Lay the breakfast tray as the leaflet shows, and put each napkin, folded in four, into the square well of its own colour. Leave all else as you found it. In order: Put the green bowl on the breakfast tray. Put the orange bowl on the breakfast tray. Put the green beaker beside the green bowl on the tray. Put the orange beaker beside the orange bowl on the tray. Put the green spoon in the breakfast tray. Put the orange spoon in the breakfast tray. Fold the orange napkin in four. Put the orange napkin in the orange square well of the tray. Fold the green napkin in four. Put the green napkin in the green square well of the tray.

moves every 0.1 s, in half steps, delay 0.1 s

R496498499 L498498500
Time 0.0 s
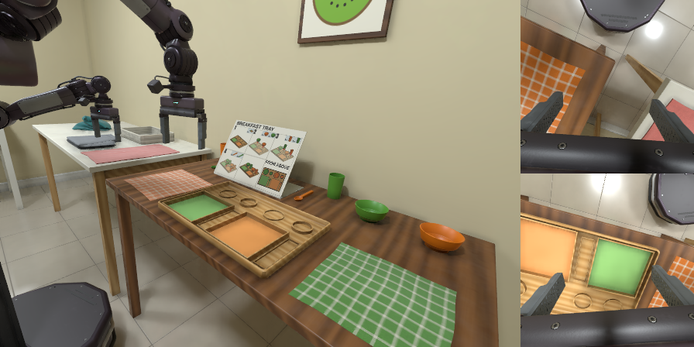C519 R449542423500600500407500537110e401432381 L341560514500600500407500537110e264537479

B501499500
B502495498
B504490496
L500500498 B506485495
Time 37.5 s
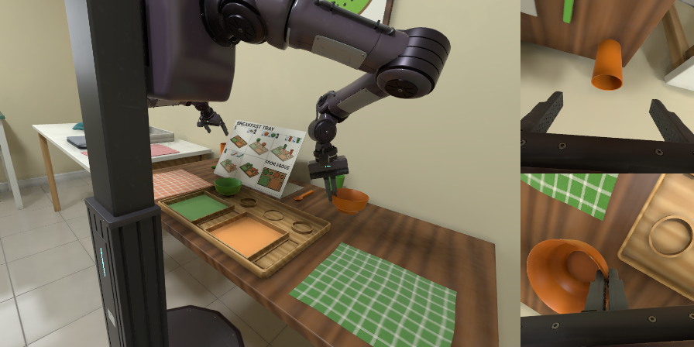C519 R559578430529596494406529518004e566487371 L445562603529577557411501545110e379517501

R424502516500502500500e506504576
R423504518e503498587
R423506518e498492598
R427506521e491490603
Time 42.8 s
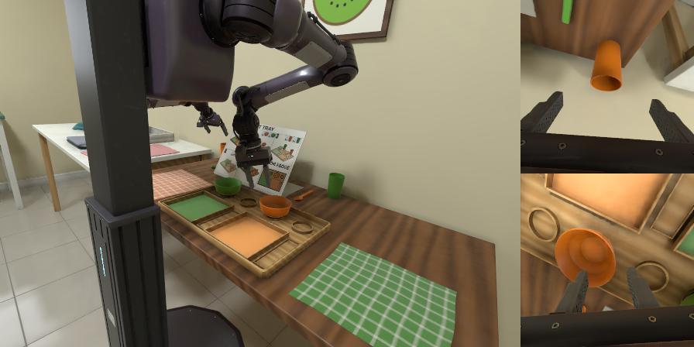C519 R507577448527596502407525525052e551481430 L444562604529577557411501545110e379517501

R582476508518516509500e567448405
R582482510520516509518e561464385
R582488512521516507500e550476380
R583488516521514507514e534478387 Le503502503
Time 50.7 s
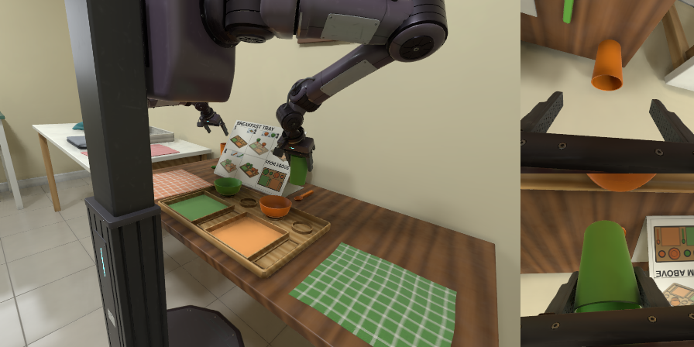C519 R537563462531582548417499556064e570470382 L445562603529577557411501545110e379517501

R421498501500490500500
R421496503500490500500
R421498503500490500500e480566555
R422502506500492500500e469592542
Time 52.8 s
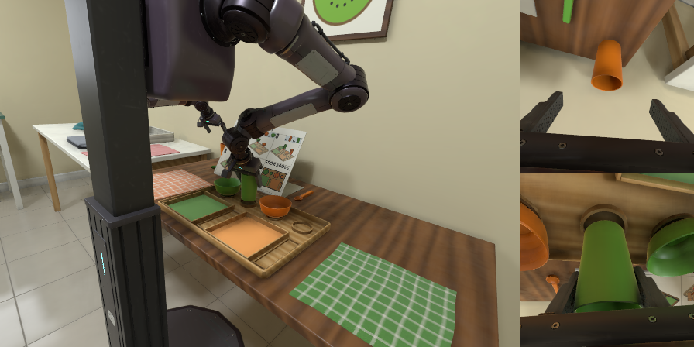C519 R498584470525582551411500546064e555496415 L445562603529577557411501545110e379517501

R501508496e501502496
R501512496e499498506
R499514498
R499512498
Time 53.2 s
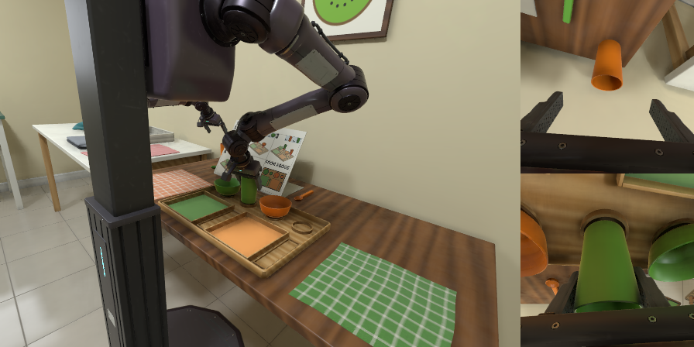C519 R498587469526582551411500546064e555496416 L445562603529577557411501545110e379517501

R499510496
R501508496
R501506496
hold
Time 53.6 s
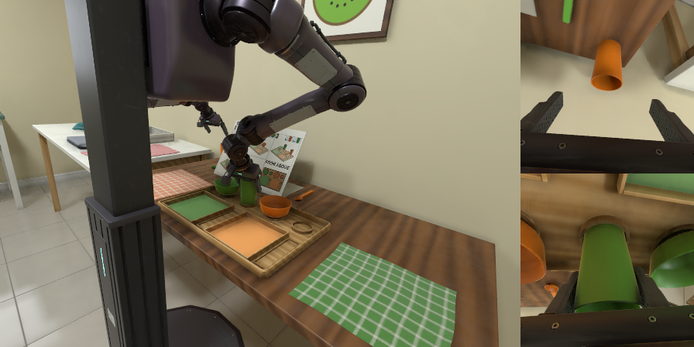C519 R498589469526582551411500545064e554496417 L445562603529577557411501545110e379517501

hold
R499498498500500500518
hold
hold
hold
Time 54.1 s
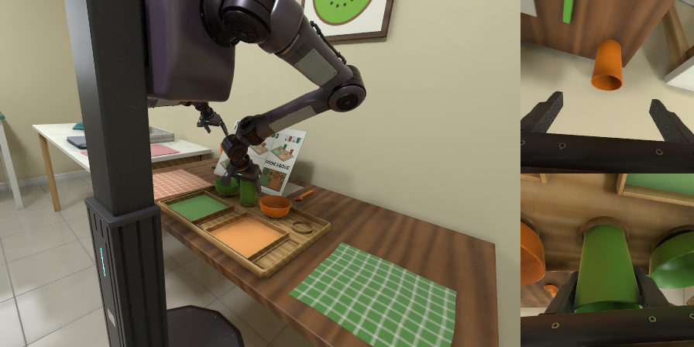C519 R498589469526582550411500545066e554496417 L445562603529577557411501545110e379517501

hold
hold
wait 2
R500488498 L500500498
R502472499 L502502500
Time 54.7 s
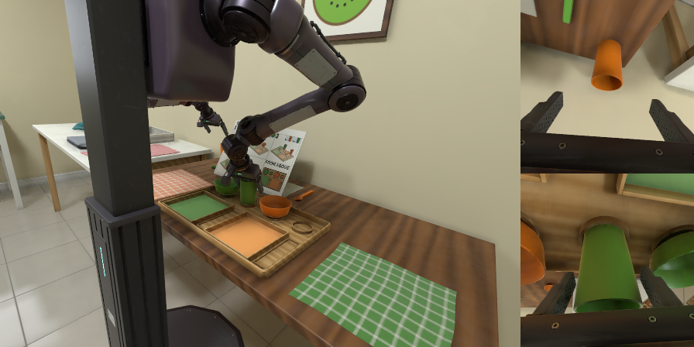C519 R498588469525582551411500546082e554496417 L445562604529577557411501545110e379517501

R501456494 L503504505
R499446494 L503506505502498500500
R501438496 L505508505
R500436498 L505510505
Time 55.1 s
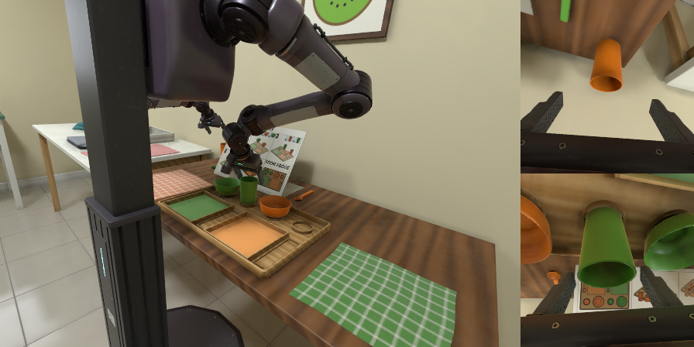C519 R498577469525583550411499545082e556503405 L445564605529576558410500544110e380517501

R509440496500502500500 L504508507500498500500
R526450488500504502500e467562418 L505510505
R538456480498504501500e458556411 L505510505
R554470472496506501500e466536405 L504510507
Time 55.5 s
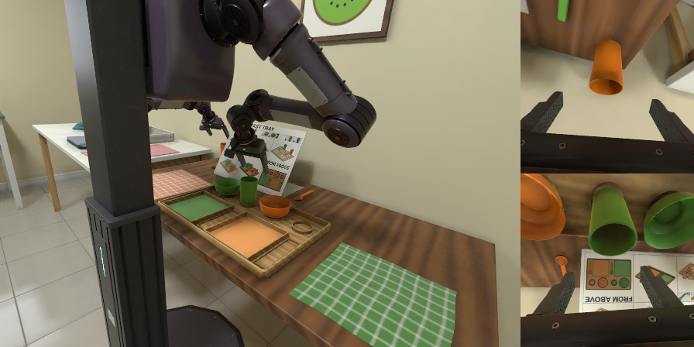C519 R501566468525583550412499547082e551514390 L446567607528577558410501543110e382517502

R569486461496508501500e497500419 L504512507500498500500
R576492461495508503500e521472439 L504514507
R577496461493508504500e527458447 L506516510502498500500
R577496461493508504500e538442454 L506516510
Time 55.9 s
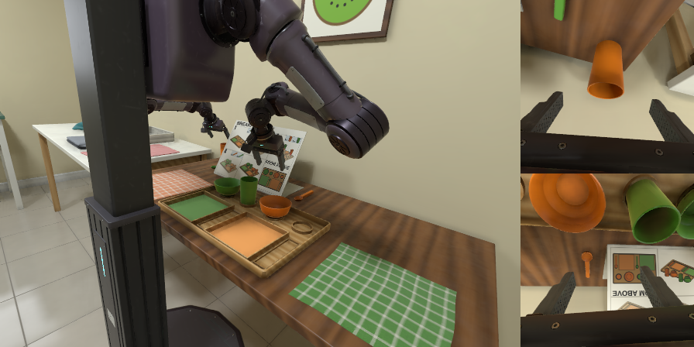C519 R519563459525586544415499552082e550513369 L448571610527576558409500542110e385518504

R578494459493508502503e539432450 L506514510500498500500
R578494459495508503500e527432447 L506514510
R577494461495508505497e521436448 L506514510
R577494461493506504500e514438452 L506514508502498500500
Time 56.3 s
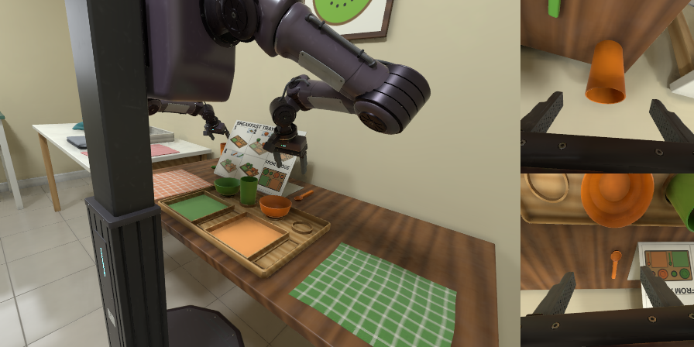C519 R534562451526589539417499556082e556501360 L449574612527577558409500541110e388518505

R578494459493506504490 L506510510502498500497
R576496459495506505500 L506514510
R576496459495506503495 L505514512500500500496
R578496459495506503500 L506514510500500500506
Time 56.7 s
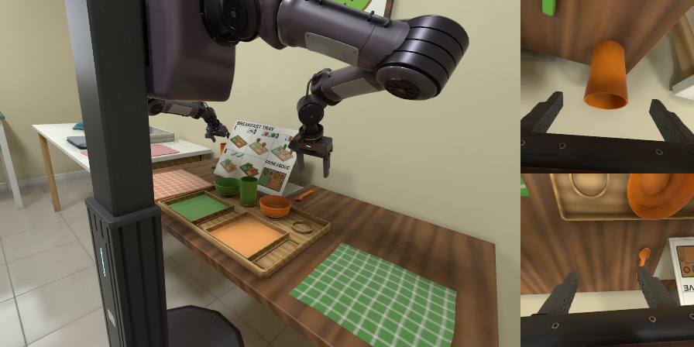C519 R553561441524591532421499561070e557483346 L451578615526576559409500541106e393517507

R577498461495504505494 L504514509
R578498459495504503500 L503514511
R576500459495504503494 L503514511
R576500459495502505500 L504516509
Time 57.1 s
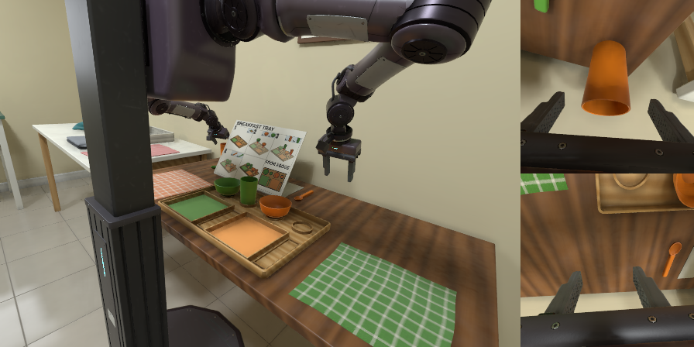C519 R568561434523593529422499563058e557475342 L452581618526576559409500541106e396517509

R576500457495502505494 L504514509500498500497
R575498457495504503500 L504516509
R574498458495504503494 L503516511500500498505
R574498460495504503500 L503514511
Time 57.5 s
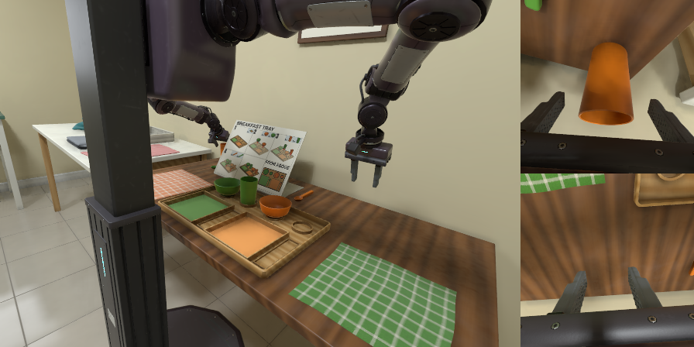C519 R585561424520595524424499565046e555468339 L453585621526577559408500540106e401516511

R574498460495504503496 L506514510
R567498463495502503500 L504514509
R560496467495502503500 L502510509
R545496474 L503506505
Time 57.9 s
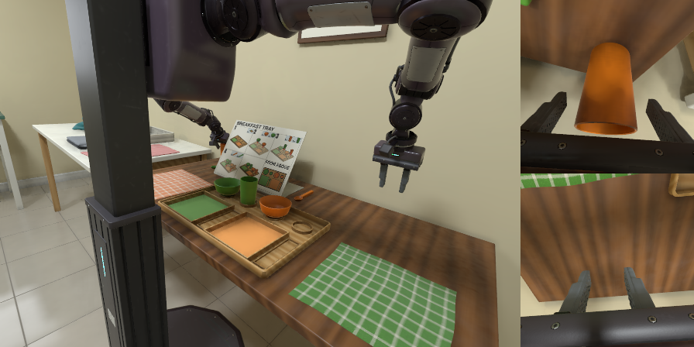C519 R602561415517596520425499566042e556469339 L454589624526576559408501540101e408513514

R531498481498502501500 L501504502
R517498488 L498502501
R505498495500502500503
L499498498
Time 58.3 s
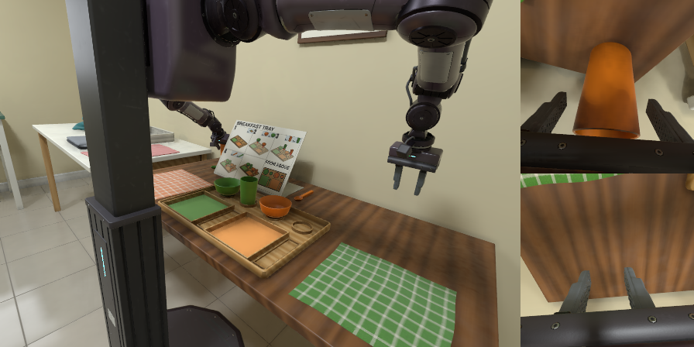C519 R607561413516597519426499567042e556470340 L455590625527576559408501540101e410512515

hold
hold
R498498500500500500503
R498498500500500500503
R498498500500500498503
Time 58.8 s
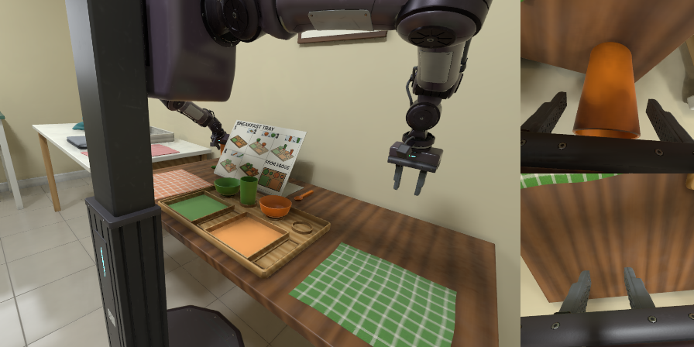C519 R607561413516597519426499567042e556470340 L455590624526576559408501540101e410512515

R498498500500500498503
R497498497500500500495
hold
hold
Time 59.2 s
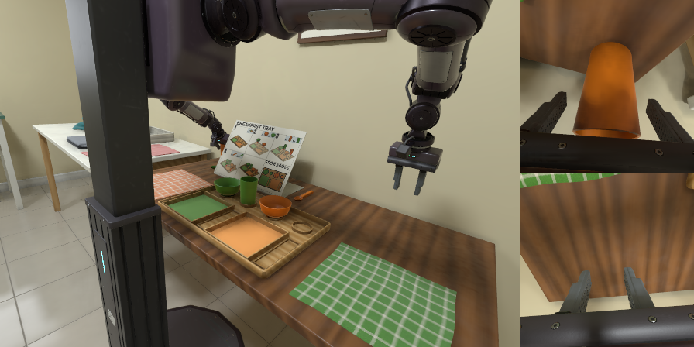C519 R607561413517597519426499567040e556470340 L455590624526576559408501540101e410512515

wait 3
R496498499
hold
hold
L499498498500500500460
L499498498500500500460
L499498498500500500460
hold
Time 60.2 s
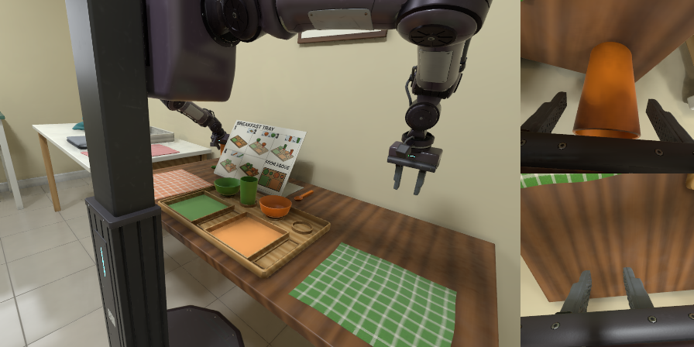C519 R607561413517597519426499567040e556470340 L455590625526576559408501540096e411512516

L497498497500500500460
L497496497500500500460
L497496497500500500460
L499498498500500500490
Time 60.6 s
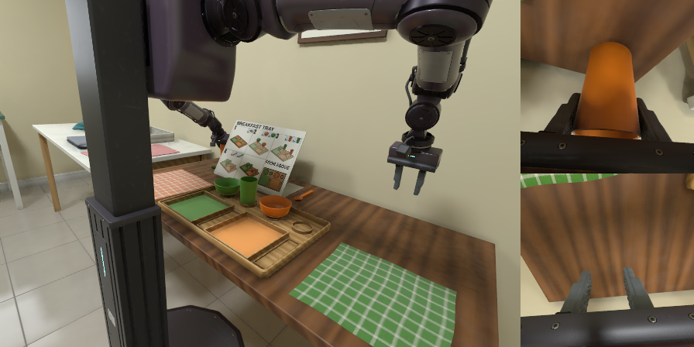C519 R607561413517597519426499567040e556470340 L455590625526576559408500540065e411512516

L499498498500500500490
L499498496500500500490
hold
hold
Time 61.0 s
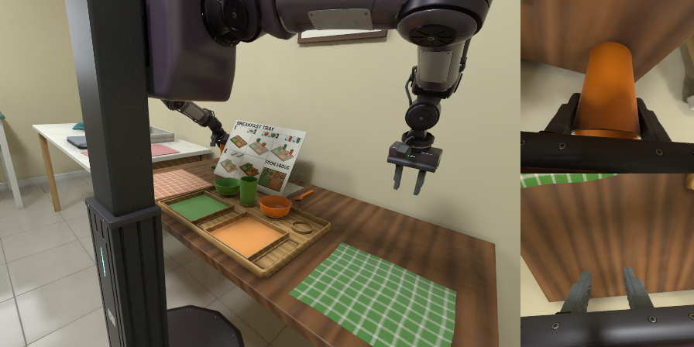C519 R607561413517597519426499567040e556470340 L455590624526576559408500540064e411512516

hold
hold
L495484495
L492470492
L486454488
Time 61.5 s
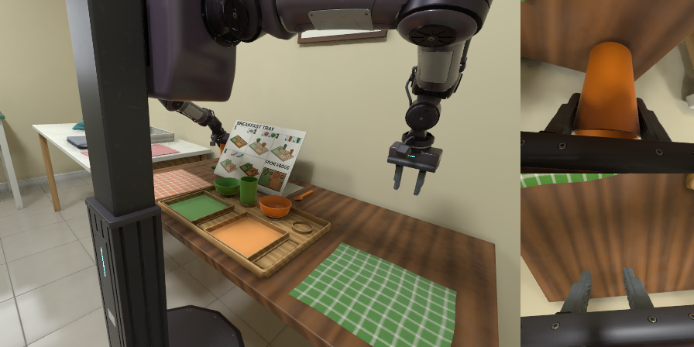C519 R607561413517597519426499567040e556470340 L454587624526577559408500540064e407513514

L486442482
L480430474
L473424467500502500500
R498498500 L466430453500504500500
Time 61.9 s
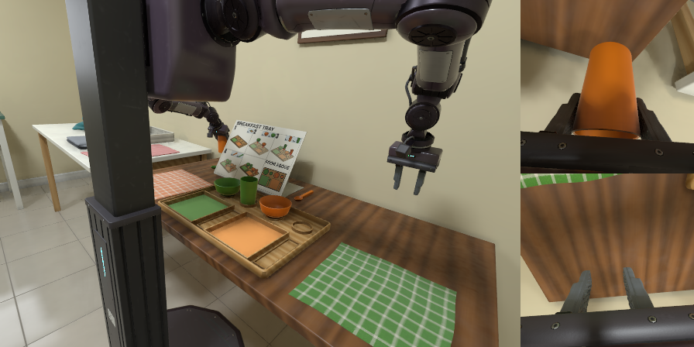C519 R607561413517597519426499567040e556470340 L450573619526576559409500540064e394516509

L461444439500504498500
L457460432500506498500
L454472429500508500500
L454478427500508500500
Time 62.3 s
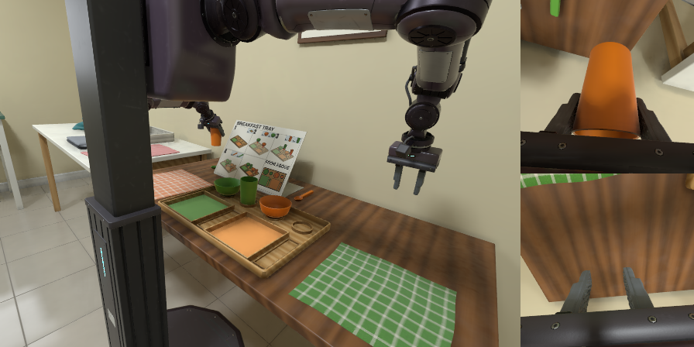C519 R607560413517597519426499567040e556470340 L441563605529576558410500544064e377516500

L457478424498506500500e435490453
L460478420498508500500
L465480417500510500500
L475480416500510500500
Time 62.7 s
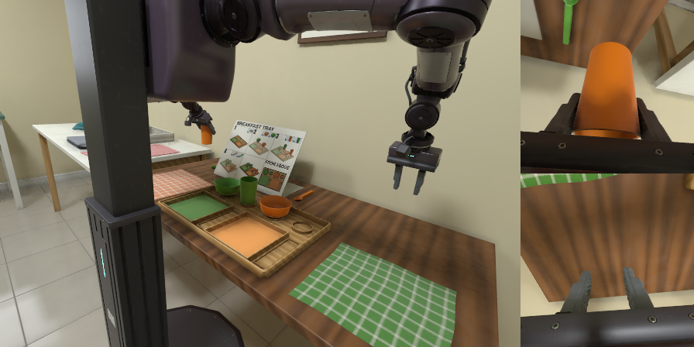C519 R607560413517597519426499567040e556470340 L432558587532576556413500550064e363514488

L490482413498512500500
L509486412498514500500
L523488413500514500500
L537488418500514500500
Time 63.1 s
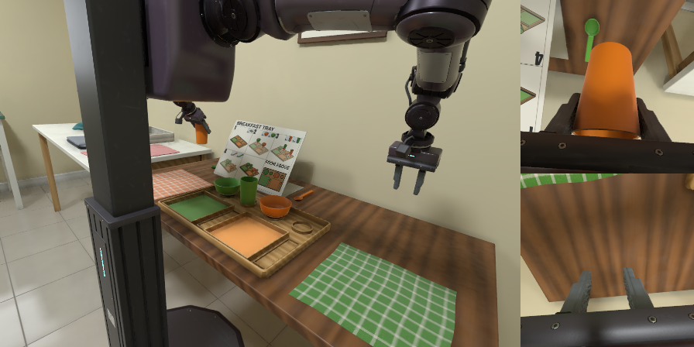C519 R607560413517597519426499567040e556471340 L433555568537576553419499558064e357514475

L548490423498516500500
L557494428499516498500
L560496432500514498500
L559494434500514500500
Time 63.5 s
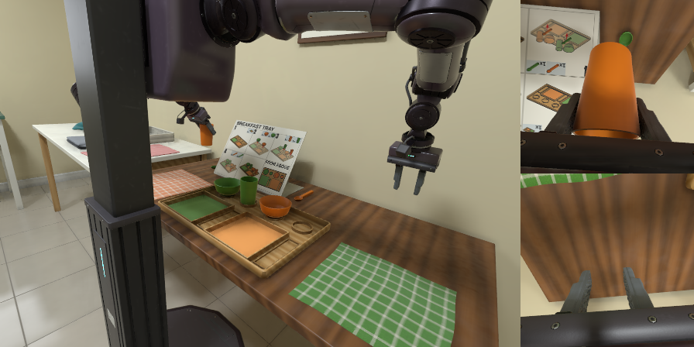C519 R607560413517597519426499567040e556471340 L445553552543576548426500567064e357515471

L561494435500516500500
L564496433500516500500
L564496433500516500500
L565496436500516500500
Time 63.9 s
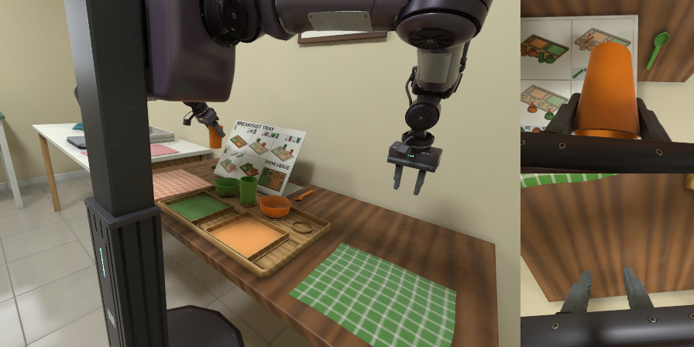C519 R607561413517597519426499567040e556471340 L460552537548576543434499575064e359518472

L565496436499516498500
L563494435499514498500
L562496433500514500500
L560496432500516500500
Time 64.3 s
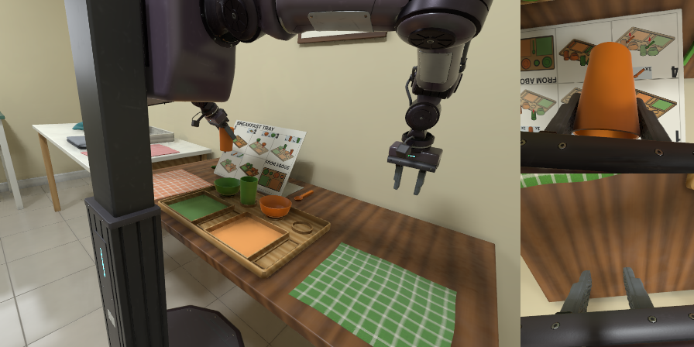C519 R607561413517597519426499567040e556471340 L474552522553576537443500582064e365522474

L560498432500516500500
L560496432500514498500
L557494434500514498500e539520510
L558494432498514500500e544520515
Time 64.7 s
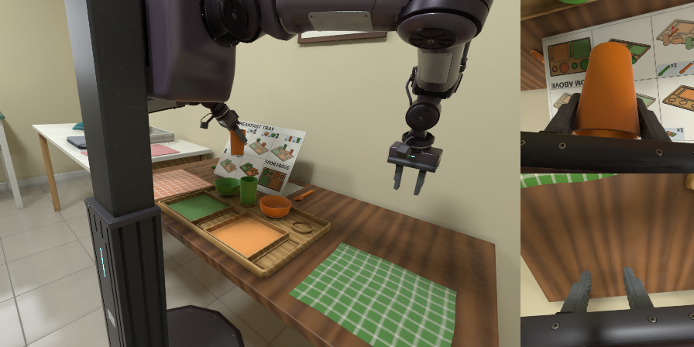C519 R607561413517597519426499567040e556471340 L488551507557576531453499588064e373527476

L560496432498514500500e545518519
L560498432500516500500e543514525
L558500432500516500500e546512532
L556500429500514498500e549510535
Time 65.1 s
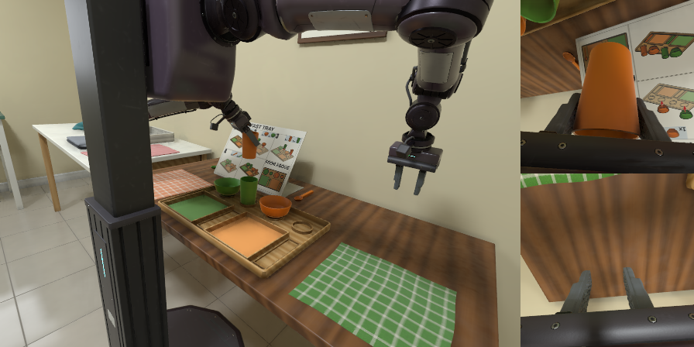C519 R607561413517597519426499567040e556470340 L501551492559577524463499593064e383530482

L555500429499514498500e556510530
L555496429498514500500e565510522
L555494429500514500500e569510513
L557494428500514500500e573512506
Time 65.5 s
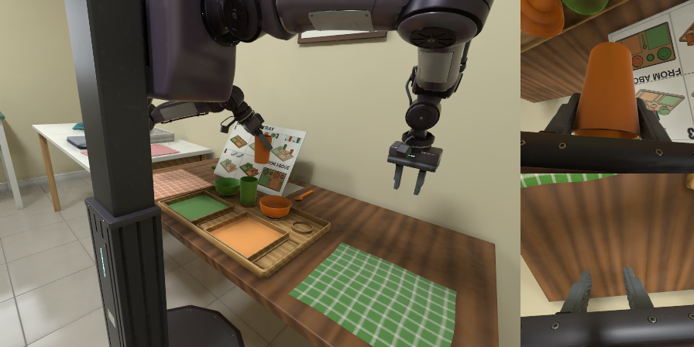C519 R607560413517597519426499567040e556470340 L514550476562577518472499596064e397531488

L556494429500514498500e574512502
L555498429499514498500e574506502
L551502428498512500500
L547504425500508500500
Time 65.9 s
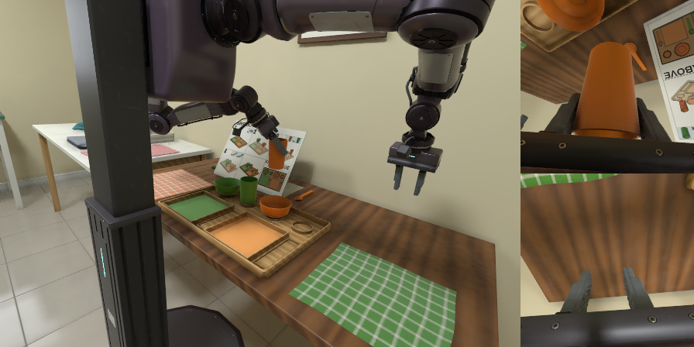C519 R607561413517597519426499567040e556471340 L527550460563577512482500598064e413532489

L540508428500506500500
L522504454
L504500484
hold
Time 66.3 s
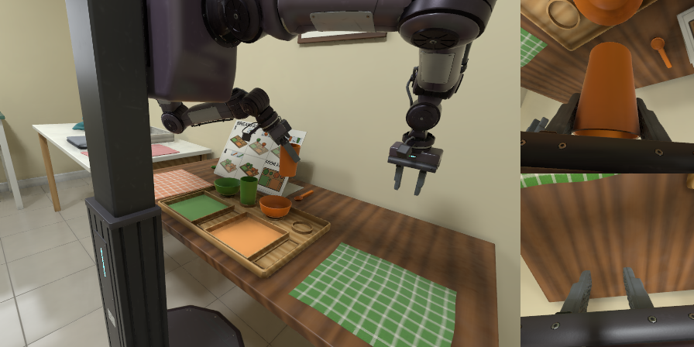C519 R607561413517597519426499567040e556470340 L533552450563577510485500599064e423531490

hold
hold
hold
L517504465500502500500
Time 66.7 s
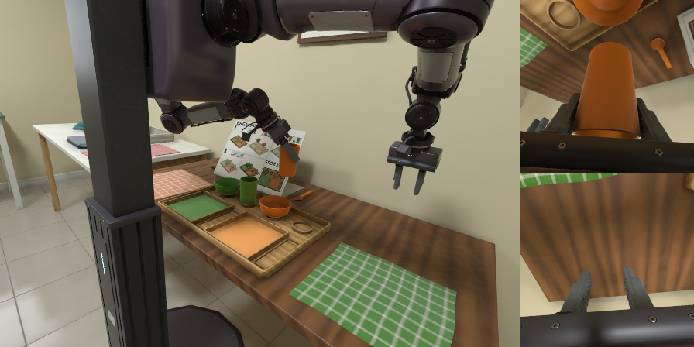C519 R607561413517597519426499567040e556470340 L532552450563577510485500599064e423531490

L533510432
L538518421
L536526422
L528542435
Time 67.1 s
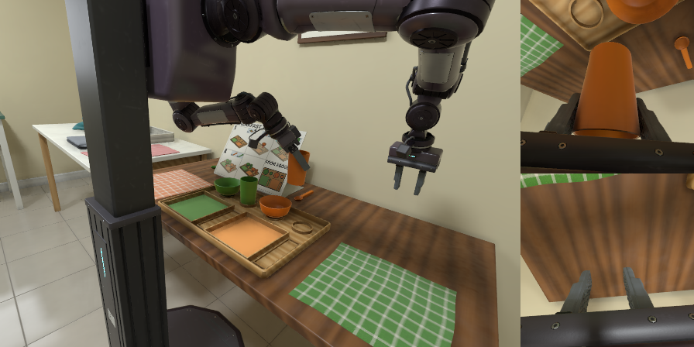C519 R607561413517597519426499567040e556471340 L541556434563577510485499599064e438528487

L521558448
L512572468
L504580484
L499576496
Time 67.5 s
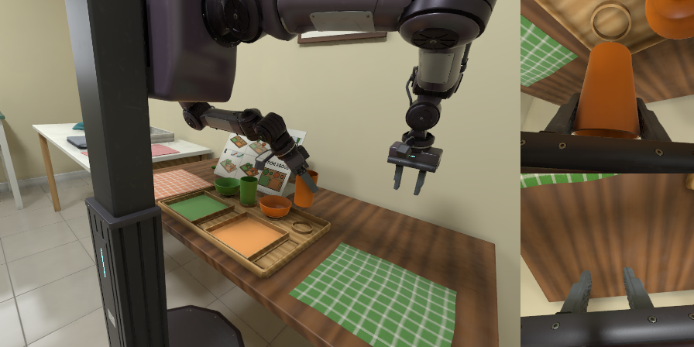C519 R607561413517597519426499567040e556470340 L545572426563577510485499599064e445525484

L496564501
L496546501
L498532500
L498516500
